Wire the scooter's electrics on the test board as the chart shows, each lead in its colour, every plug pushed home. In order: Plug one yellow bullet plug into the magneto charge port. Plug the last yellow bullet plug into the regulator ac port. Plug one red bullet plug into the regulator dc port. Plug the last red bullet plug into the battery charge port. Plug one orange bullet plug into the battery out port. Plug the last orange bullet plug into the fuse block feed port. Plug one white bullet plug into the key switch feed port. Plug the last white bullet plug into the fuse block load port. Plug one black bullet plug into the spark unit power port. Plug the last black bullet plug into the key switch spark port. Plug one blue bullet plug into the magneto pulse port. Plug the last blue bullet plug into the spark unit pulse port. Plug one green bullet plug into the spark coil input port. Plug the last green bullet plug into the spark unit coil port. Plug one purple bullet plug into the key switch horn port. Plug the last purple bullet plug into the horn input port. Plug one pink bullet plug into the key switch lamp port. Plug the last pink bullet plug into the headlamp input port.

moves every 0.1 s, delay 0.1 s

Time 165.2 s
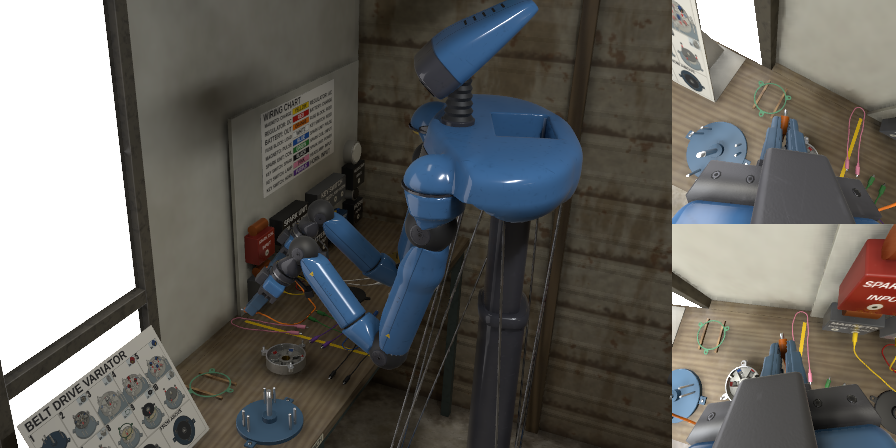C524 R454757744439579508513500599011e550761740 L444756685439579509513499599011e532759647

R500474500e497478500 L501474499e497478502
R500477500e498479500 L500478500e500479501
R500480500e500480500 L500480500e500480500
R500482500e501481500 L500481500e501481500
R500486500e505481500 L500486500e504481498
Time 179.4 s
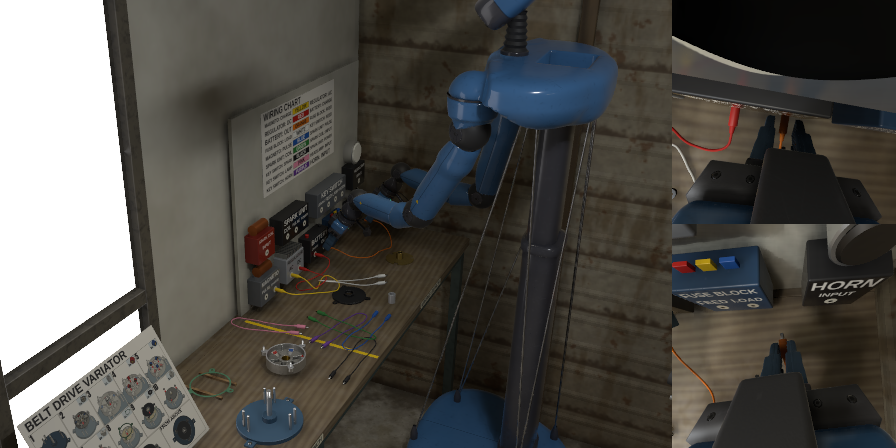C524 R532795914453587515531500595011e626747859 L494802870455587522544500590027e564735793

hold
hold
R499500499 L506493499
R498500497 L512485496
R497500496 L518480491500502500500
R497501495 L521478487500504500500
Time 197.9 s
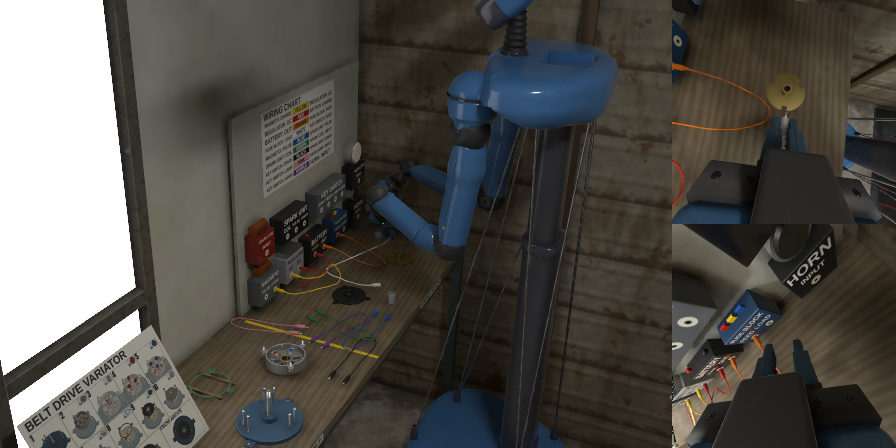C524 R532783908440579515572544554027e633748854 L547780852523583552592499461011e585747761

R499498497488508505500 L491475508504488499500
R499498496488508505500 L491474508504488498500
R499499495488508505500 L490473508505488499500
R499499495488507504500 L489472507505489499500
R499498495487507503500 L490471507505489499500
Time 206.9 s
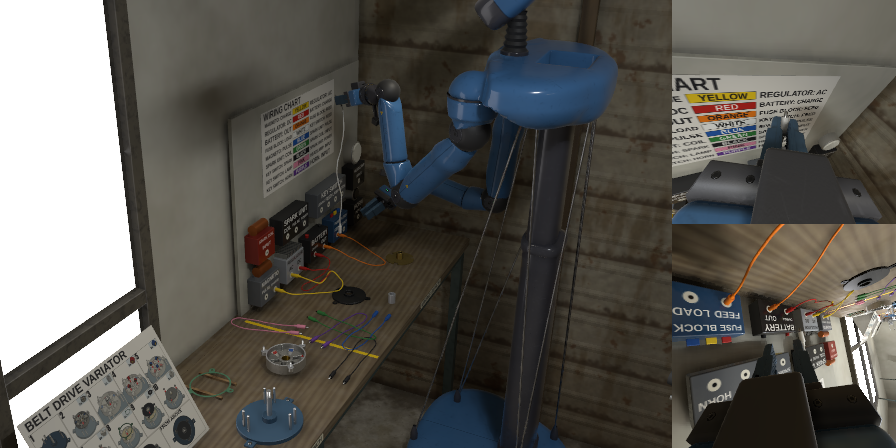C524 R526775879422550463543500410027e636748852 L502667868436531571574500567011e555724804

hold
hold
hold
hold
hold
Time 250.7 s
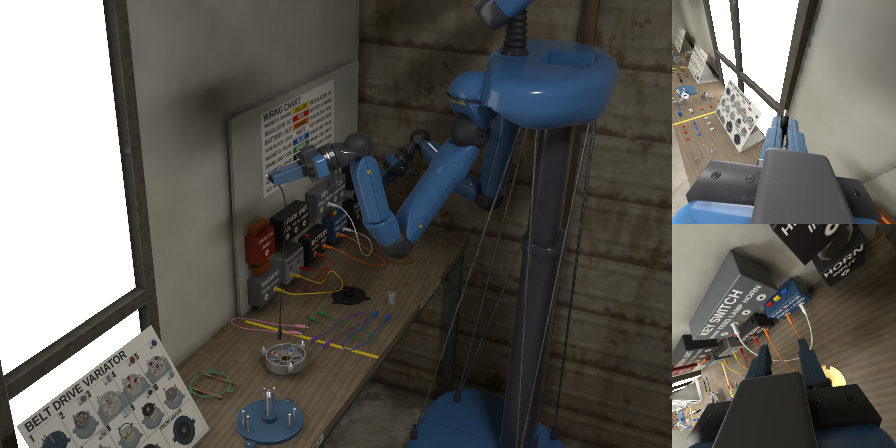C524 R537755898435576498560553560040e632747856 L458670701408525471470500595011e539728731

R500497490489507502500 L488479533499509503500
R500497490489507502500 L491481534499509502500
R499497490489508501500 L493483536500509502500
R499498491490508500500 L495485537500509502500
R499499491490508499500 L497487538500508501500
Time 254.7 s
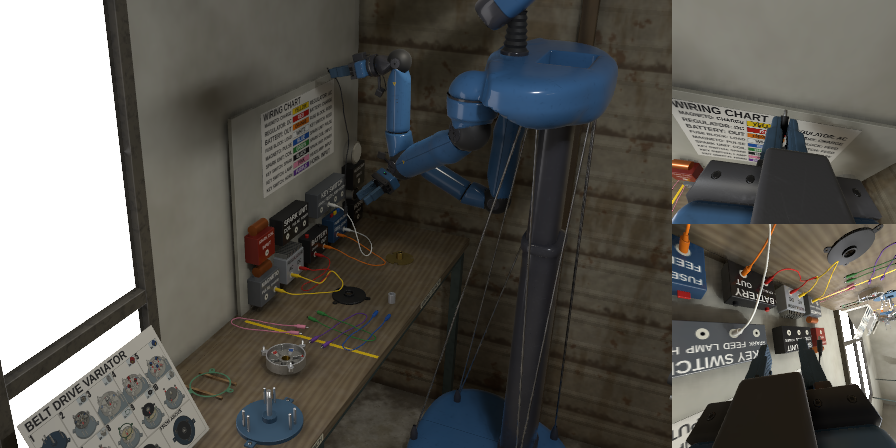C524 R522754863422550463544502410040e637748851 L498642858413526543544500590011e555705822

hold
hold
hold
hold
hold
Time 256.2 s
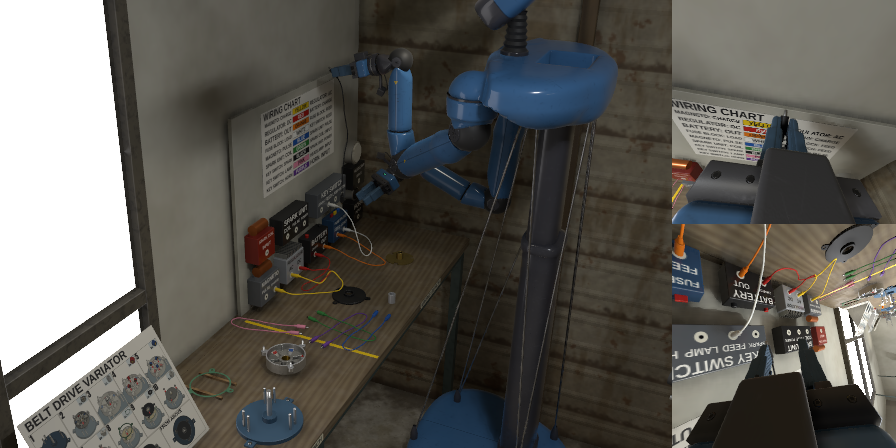C524 R522754863422550463543500410040e637748851 L498642859413526543544500590011e555705822

hold
hold
hold
hold
hold
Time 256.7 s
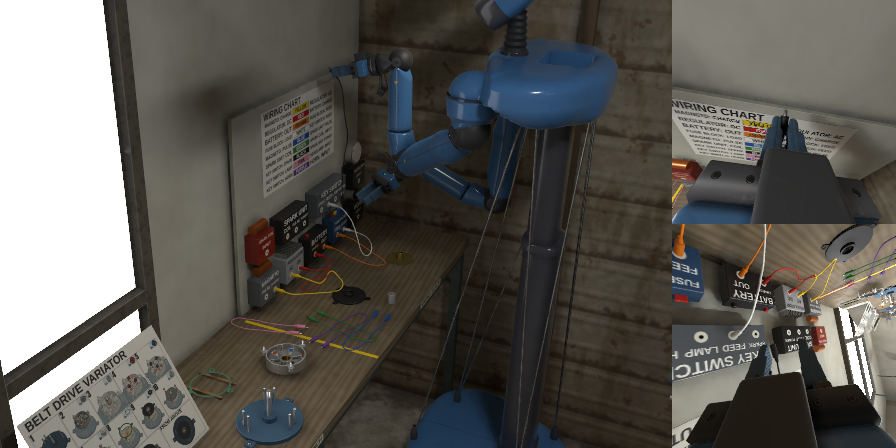C524 R522754863422550463543500410040e637748851 L498642859413526543544500590011e555705822

hold
hold
hold
hold
hold
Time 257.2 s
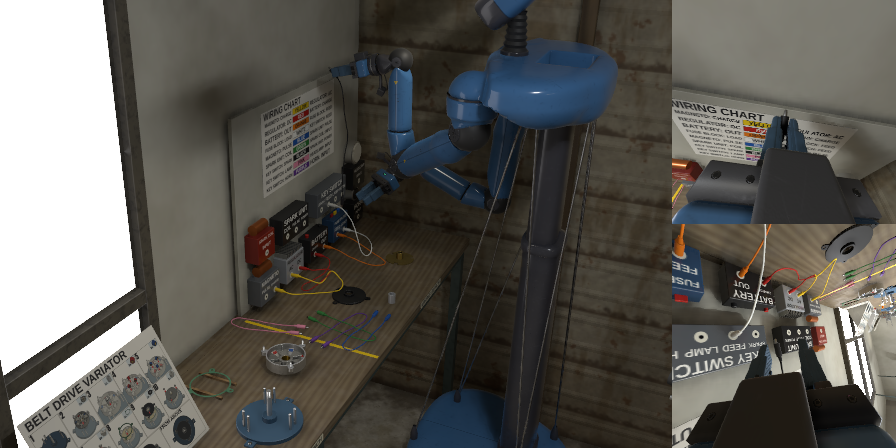C524 R522754863422550463543500410040e637748851 L498642859413526543544500590011e555705822

hold
hold
hold
hold
hold
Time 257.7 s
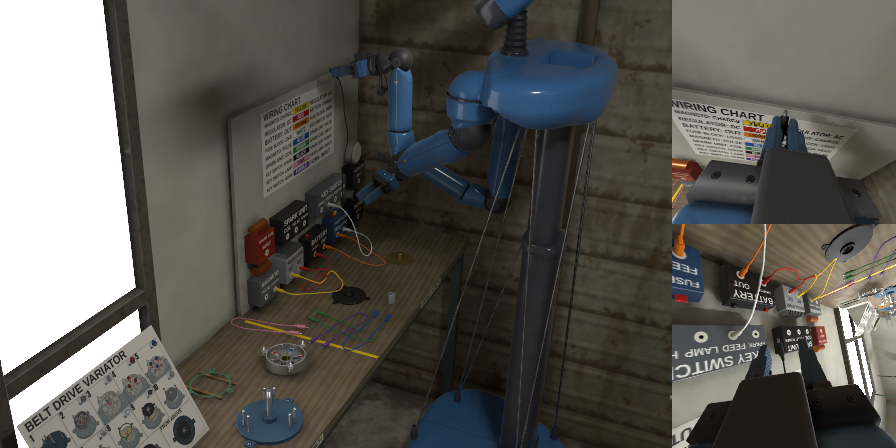C524 R522754863422550463543500410040e637748851 L498642859413526543544500590011e555705822

hold
hold
hold
hold
hold
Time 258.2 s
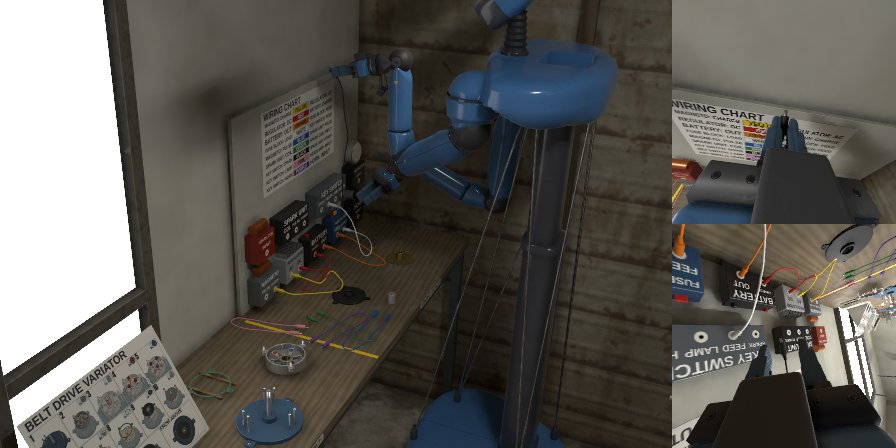C524 R522754863422550463543500410040e637748851 L498642859413526543544500590011e555705822

hold
hold
hold
hold
hold
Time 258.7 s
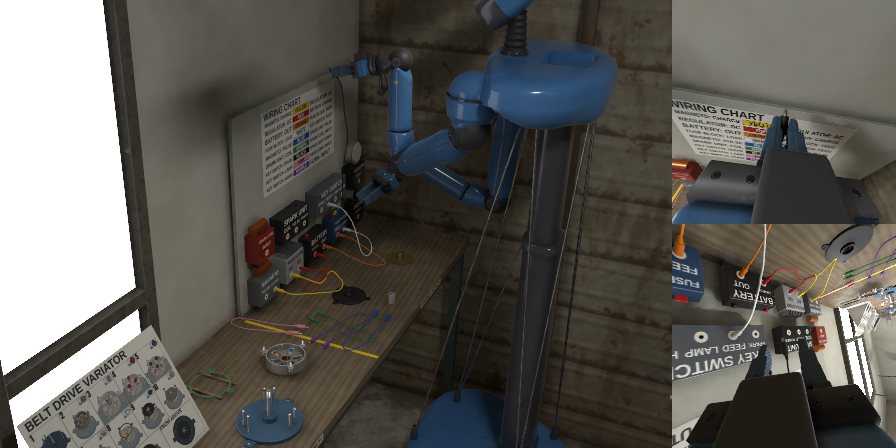C524 R522754863422550463543500410040e637748851 L498642859413526543544500590011e555705822

hold
hold
hold
hold
hold
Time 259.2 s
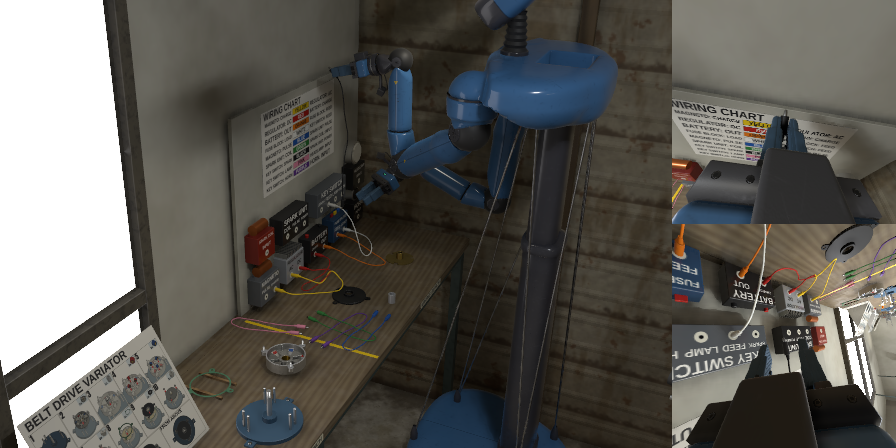C524 R522754863422550463543500410040e637748851 L498642859413526543544500590011e555705822

hold
hold
hold
hold
hold
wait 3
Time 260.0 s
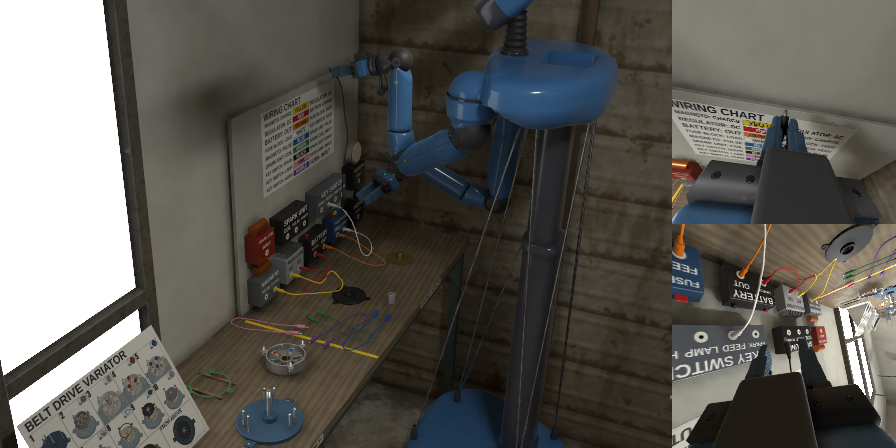C524 R522754863422550463543500410040e637748851 L498642859413526543544500590011e555705822

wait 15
R496499498500500500492
R493499496500500501500
R490500494
R487500493
R485499493501500501500
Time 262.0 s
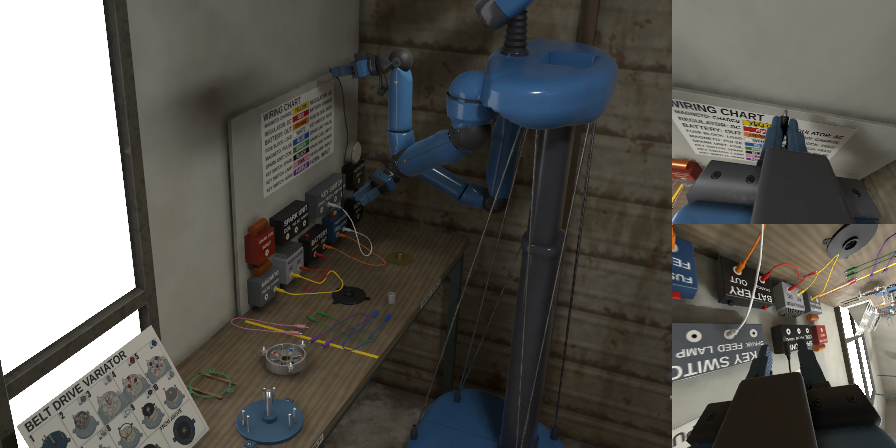C524 R518754861421549463543501410032e634748852 L498642859413526543544500590011e555705822

R484498493
R484498492500500501500
R484499492500500501500
R486499493501500501500
R488499493501500501500
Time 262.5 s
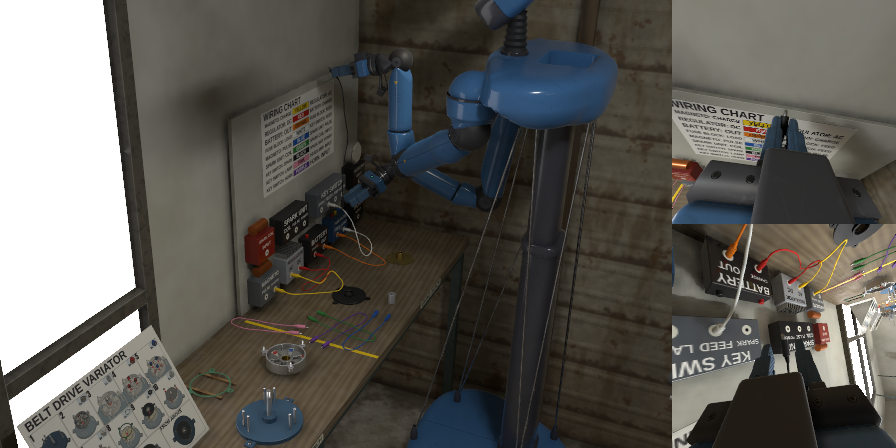C524 R509753856421548463543503410032e629747854 L498642859413526543544500590011e555705822

R491499495
R494500497500500501500
R497500498
hold
hold
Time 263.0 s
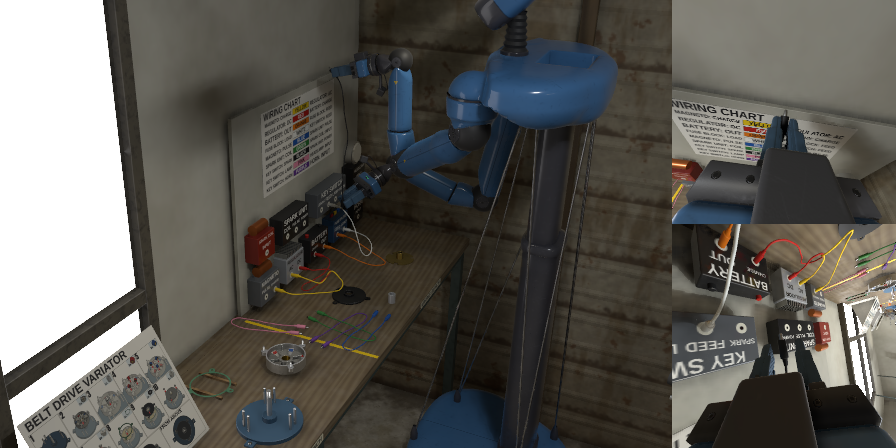C524 R506753855420547463543503410032e627747854 L498642859413526543544500590011e555705822

hold
R501500500500500500468
hold
R500499500
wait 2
R500500500
hold
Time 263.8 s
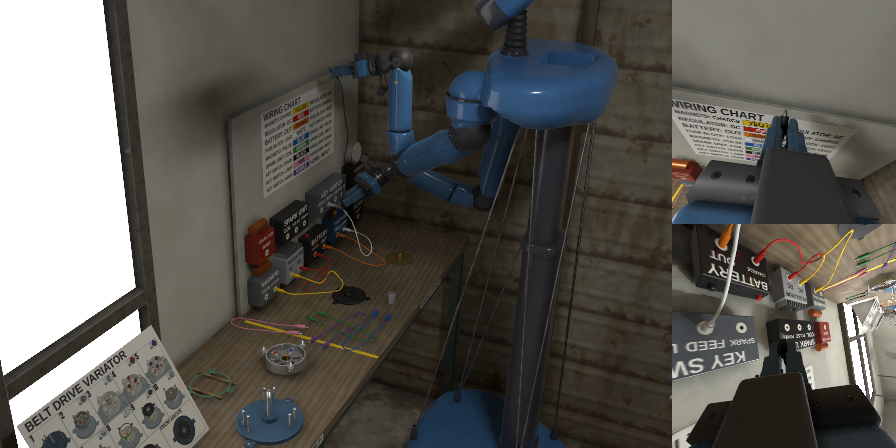C524 R506753855420547463543503410011e627747854 L498642859413526543544500590011e555705822

hold
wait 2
R501499500503499500500 L500504498500500499500
R501498500507498500500 L500510496
R500497500510497501500 L499515493499500498500
R500497500512496502500 L498518491498499497500
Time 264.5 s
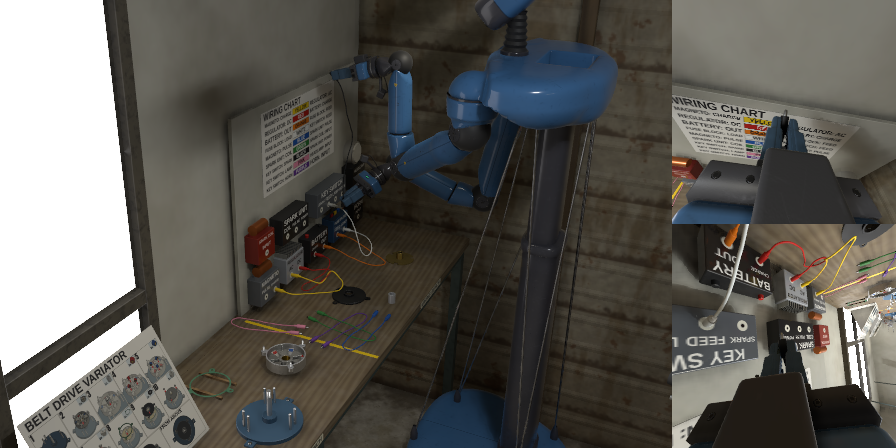C524 R506753855421550466546512412011e626747854 L498646857414528543544500590011e555708820

R501496499514494501500 L497521490498499497500
R501496499516494501500 L497524490499500497500
R501496500516494501500 L498524490499500496500
R501496501515494501500 L498524489498500496500
R500497501515493501500 L497524489498500496500
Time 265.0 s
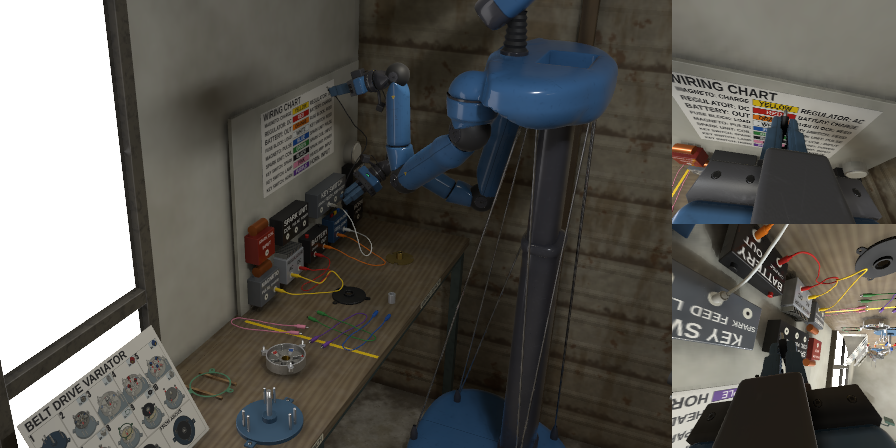C524 R507751855423557472554537425011e624747854 L497659852416535541544499590011e555716812

R500498500515493500500 L497523489498500496500
R500497501515493499500 L497523489498500496500
R500497501515492500500 L497524489498500497500
R500498500515492500500 L497524490498500497500
R500498501515493500500 L497522489498500496500
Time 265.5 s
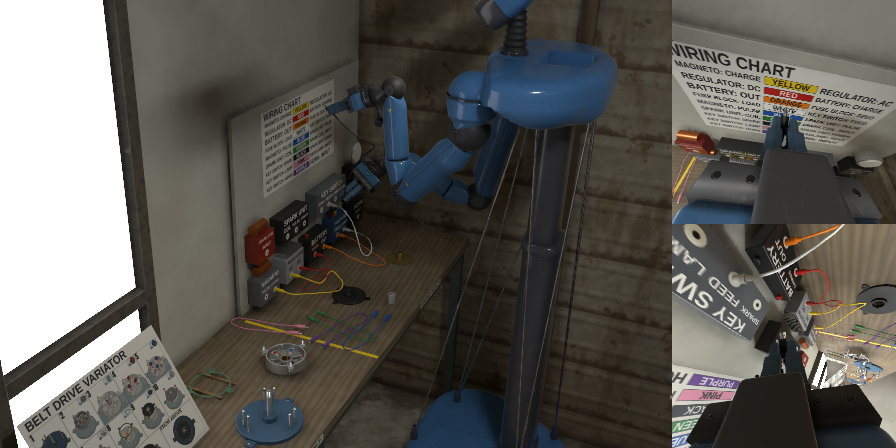C524 R506750855426564479564556447011e621746854 L495672846418542540544500590011e556724804

R501498501515493500500 L497522489498500495500
R501499501515492499500 L497523489498500496500
R500499501514491498500 L496523488498500496500
R500500501514491497500 L496522488498500496500
R500502501514491496500 L496522488498500496500
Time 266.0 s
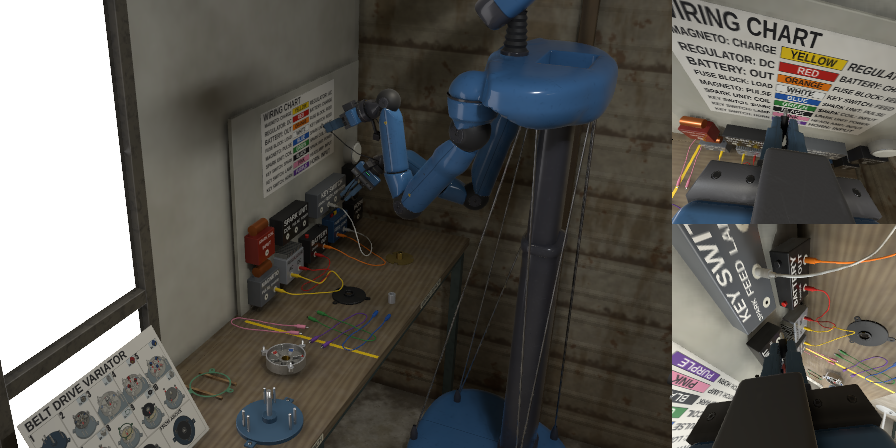C524 R507749856430570487571566476011e618745853 L493685839422550538544499590011e557730795

R500502501514491495500 L496522487498499495500
R499502501514491496500 L496521486498500495500
R499502501513491497500 L496521486497500495500
R499501501513491498500 L496522486497500495500
R498502502514490499500 L496522486498500495500
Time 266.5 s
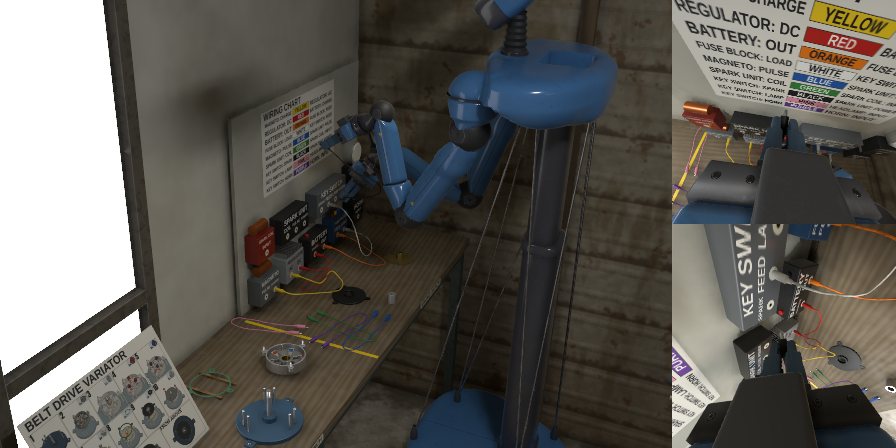C524 R506750857436577495577564506011e613744853 L490697832427558536544499590011e558735787

R498502502513490499500 L495521486498500496500
R498502502513490499500 L495521486497500496500
R498503502513490498500 L496522487497500495500
R498504502513490497500 L496522488498500495500
R497505503513490496500 L496522488498500495500
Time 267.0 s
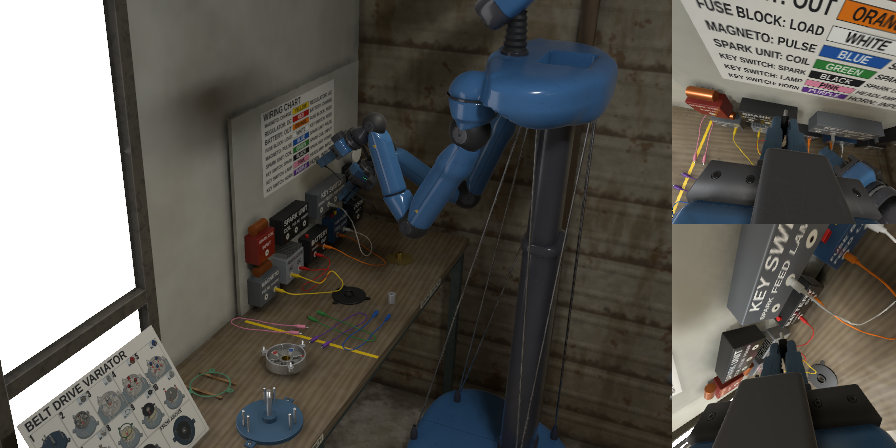C524 R505752858439579502574556537011e611743852 L488709825433566533544499590011e560739779

R497506503513490495500 L497523488497500495500
R498506502512490495500 L497524490497500495500
R498506502512490495500 L497524492498500495500
R498505502511489495500 L497523493498500495500
R498505502510488494500 L498524493497500496500
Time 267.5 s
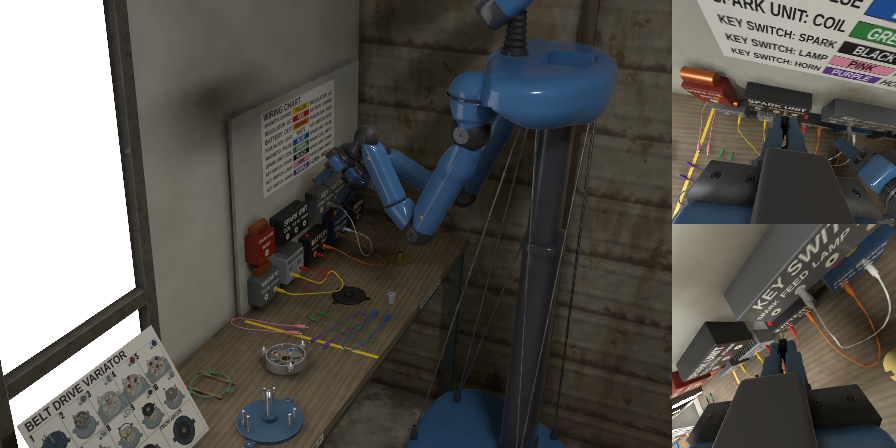C524 R503756859446583510568537563011e607742851 L486723819439574530544499590011e563741773

R499505502510488493500 L498525493497500496500
R499505501510488493500 L497525494498500496500
R499505501510489493500 L497525495498500496500
R499505502511489494500 L497524495498500496500
R498505502511489494500 L497524496498500495500
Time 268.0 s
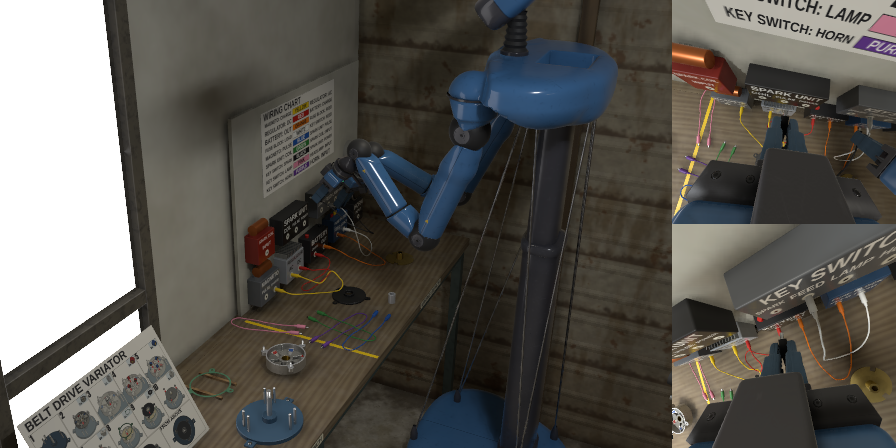C524 R502759860453587515555515582011e603740851 L484737816446579527544500590011e567743769

R497507503511489495500 L497524497498500496500
R492511505509492496500 L497522498498500497500
R487514507506495498500 L498519498499500497500
R485511508503497499500 L499515498499500497500
R488508506 L499510499
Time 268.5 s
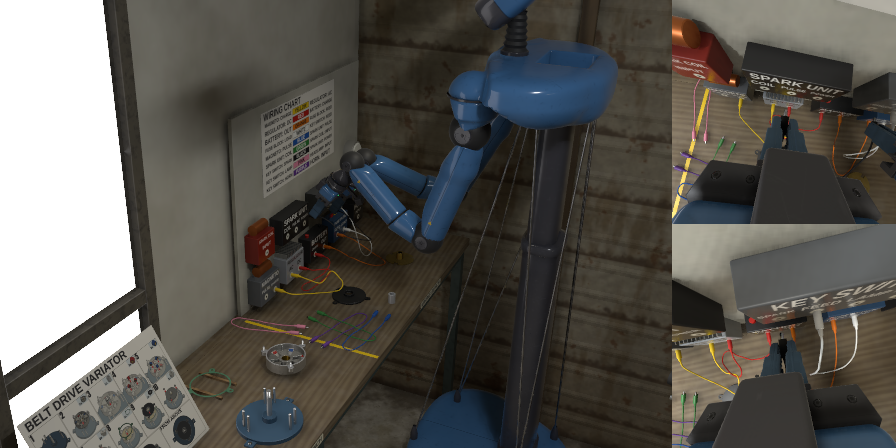C524 R497765863457588522544499590011e598738850 L483748815451584524544499590011e569744767

R494503503
R499500501 L500501499
hold
L501499500
R500500500
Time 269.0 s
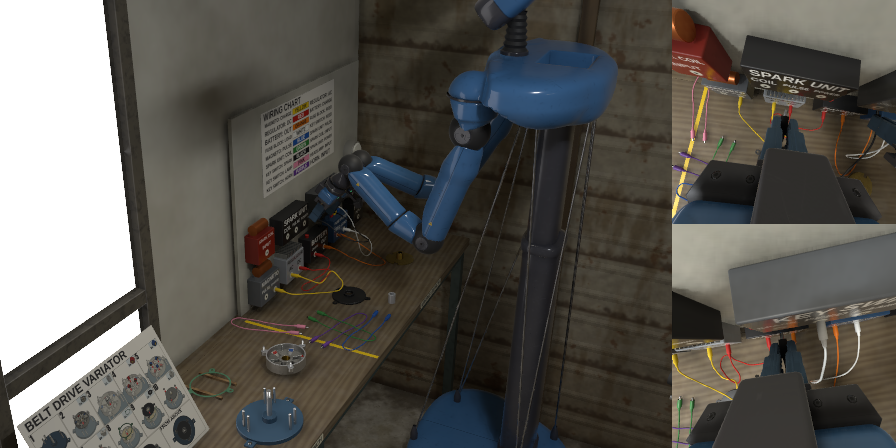C524 R496766864457587522544499590011e597738851 L483749815451584524544499590011e569744767

hold
hold
hold
hold
R500499500
R499498500
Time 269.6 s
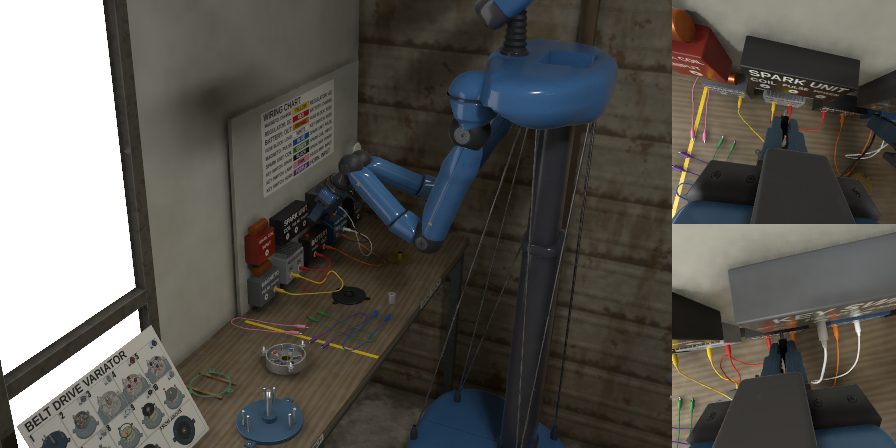C524 R495766864457587522544499590011e597738851 L483749815451584524544499590011e569744767

hold
R499499501
hold
R499499501
R498500500
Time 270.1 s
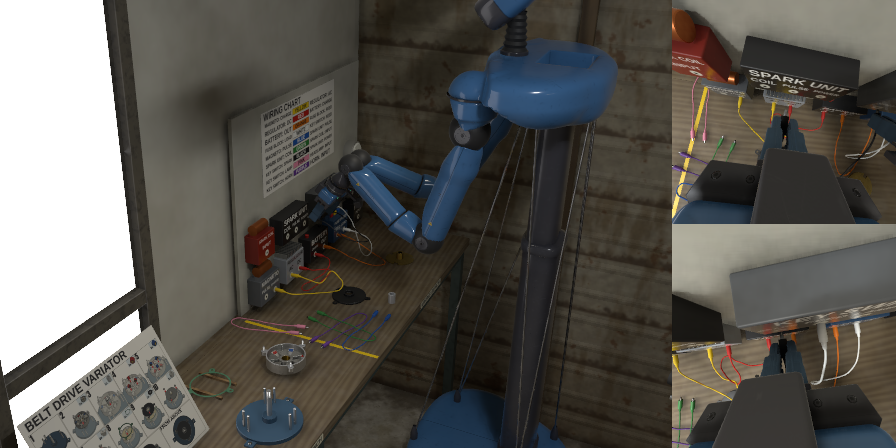C524 R495765865457588522544499590011e596737851 L483749815451584524544499590011e569744767

R498500500
hold
R499499501
R498499501
R498500501
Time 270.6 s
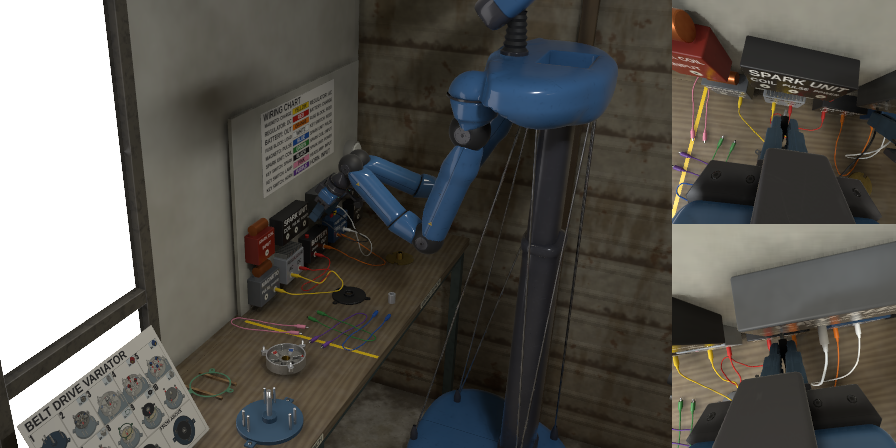C524 R494765865457588522544499590011e596737851 L483749815451584524544499590011e569744767

hold
R498499501
hold
R498499502
R497499502
hold
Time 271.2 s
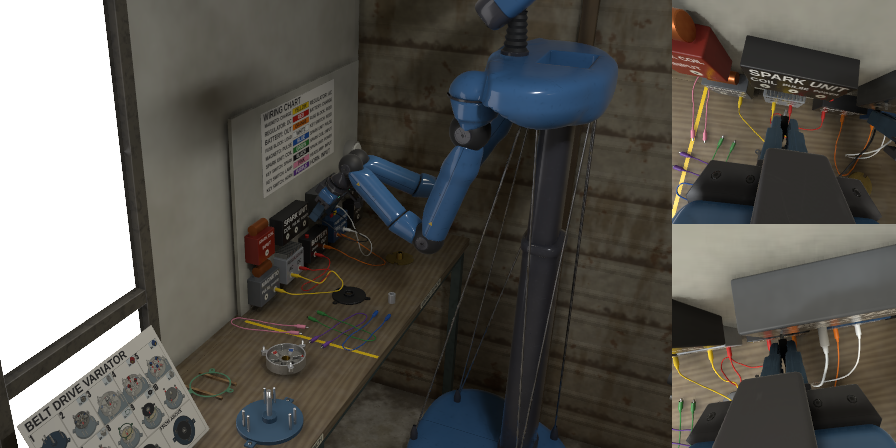C524 R493765865457588521544499590011e595736851 L483749815451584524544499590011e569744767

R497499502
R496500502
R500500500500500500500
R500500500500500501500
hold
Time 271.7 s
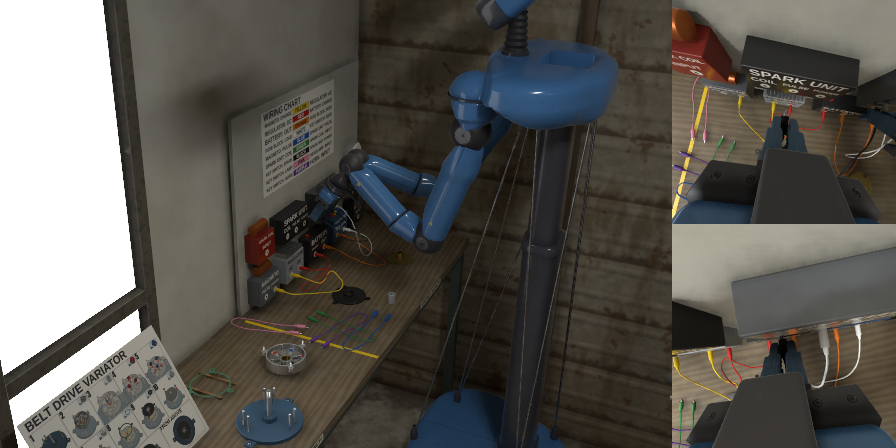C524 R493765865457588521544499590011e595737851 L483749815451584524544499590011e569744767

hold
hold
hold
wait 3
R499499501
R498499501
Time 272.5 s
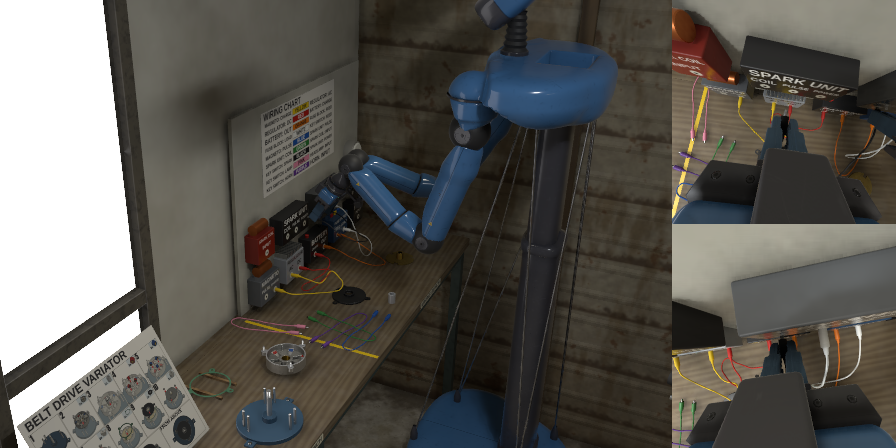C524 R493765865457588521544500590011e595737851 L483749815451584524544499590011e569744767

R497500502
hold
R496500502
R495500503
R494500503
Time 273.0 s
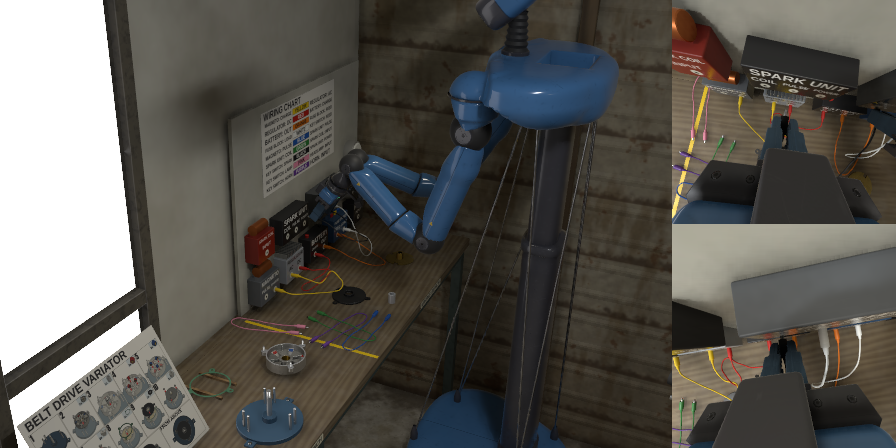C524 R493765865457588521544500590011e594736851 L483749815451584524544499590011e569744767

R494500504
R493500504
hold
R493500504
R493500504
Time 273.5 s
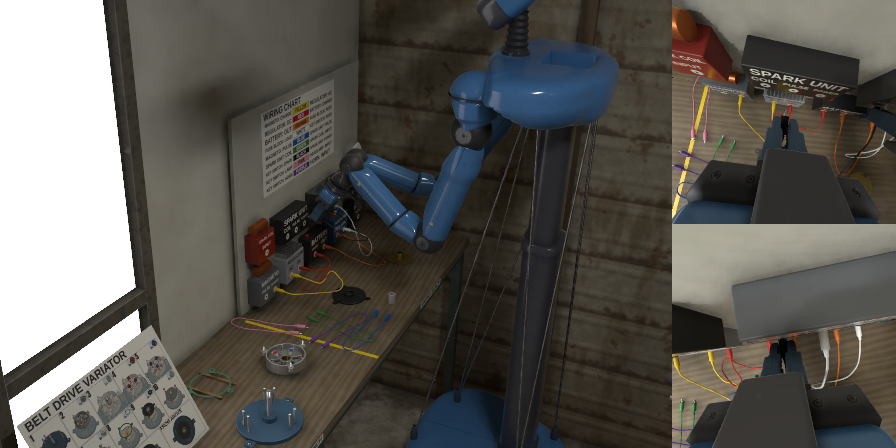C524 R492765866458588521544500590011e593736852 L483749815451584524544499590011e569744767

hold
R493500504
hold
hold
R495500503
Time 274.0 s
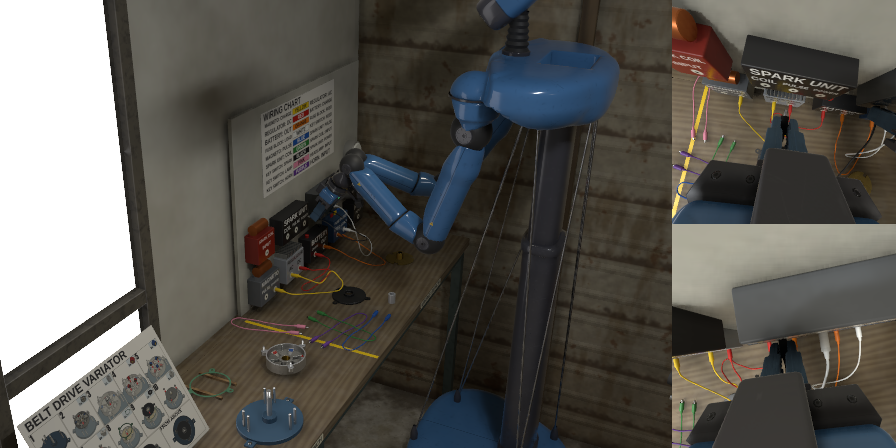C524 R492765866458588521544500590011e593735852 L483749814451584524544499590011e569744767

R496500502
R498500501
R499500501
R501500500
R502500499
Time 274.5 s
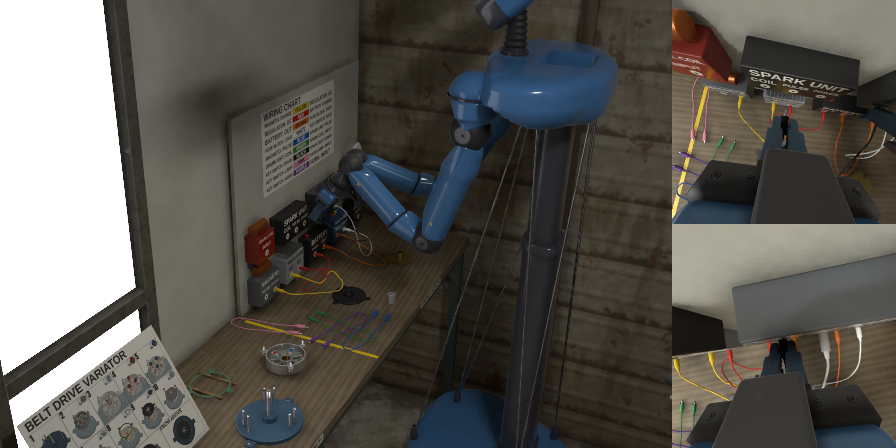C524 R492765866457588521544500590011e594736851 L483749815451584524544499590011e569744767

hold
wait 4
R501499500500500500500
hold
hold
hold
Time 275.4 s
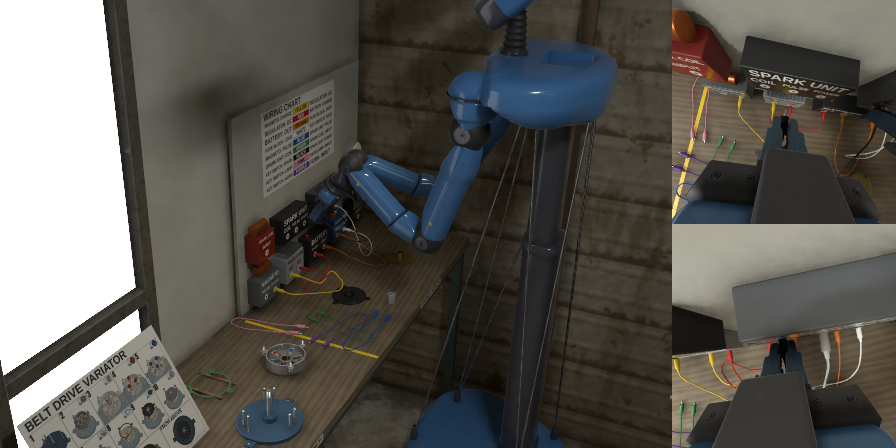C524 R492765866456587521544500590011e594736851 L483749815451584524544499590011e569744767

R501499499500500500515
hold
hold
hold
hold
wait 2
